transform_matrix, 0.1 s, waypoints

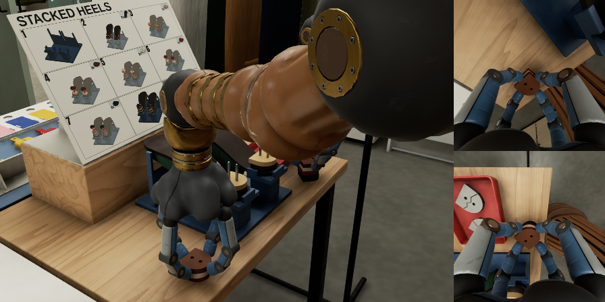R 358 -413 53, 0 0 -100, -64 77 0, 48, tips 0 -33 179, 31 0 180, 0 34 179, -34 0 179. L 405 0 34, 0 0 -100, -9 -100 0, 44, tips 0 31 179, 31 0 179, 0 -32 180, -31 0 179. Camera 59 504 529, 45 -78 -44, -87 -49 -1
right matrix: -0.768 -0.641 0.001 0.358 -0.641 0.768 0.002 -0.413 -0.003 0.001 -1.000 0.053; gripper: 0.048; thumb: 0.000 -0.033 0.179; index: 0.031 0.000 0.180; middle: 0.000 0.034 0.179; ring: -0.034 0.000 0.179
left matrix: 0.996 -0.092 -0.005 0.405 -0.092 -0.996 0.001 0.000 -0.005 0.000 -1.000 0.034; gripper: 0.044; thumb: 0.000 0.031 0.179; index: 0.031 0.000 0.179; middle: 0.000 -0.032 0.180; ring: -0.031 0.000 0.179

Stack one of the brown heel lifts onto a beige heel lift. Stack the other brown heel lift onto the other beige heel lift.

right matrix: -0.768 -0.641 0.001 0.358 -0.641 0.768 0.002 -0.413 -0.002 0.001 -1.000 0.053; gripper: 0.030; thumb: 0.000 -0.022 0.175; index: 0.018 0.000 0.172; middle: 0.000 0.019 0.173; ring: -0.019 0.000 0.173
left matrix: 0.995 -0.100 -0.004 0.406 -0.100 -0.995 0.002 0.000 -0.004 -0.002 -1.000 0.035; gripper: 0.030; thumb: 0.000 0.021 0.175; index: 0.017 0.000 0.173; middle: 0.000 -0.016 0.173; ring: -0.018 0.000 0.173
